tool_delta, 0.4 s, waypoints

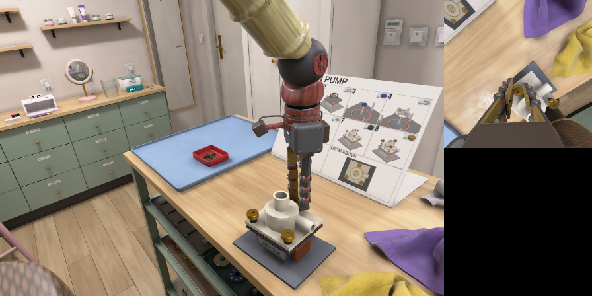R 131 365 506, 1 100 1, 4 1 -100, 22. Camera 466, -4 42 91, 99 11 0

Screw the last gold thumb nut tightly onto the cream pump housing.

R499498500500500478510
